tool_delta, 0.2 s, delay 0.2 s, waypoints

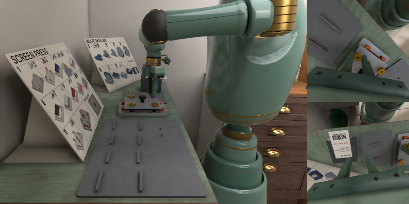R 8 172 1177, 0 100 0, 19 0 -98, 40. L 8 268 957, 0 100 0, 51 0 -86, 25. Base. Camera 334, 2 31 95, 100 -5 0

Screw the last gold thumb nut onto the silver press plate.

R500500500 L500500506500500500498 B500500500
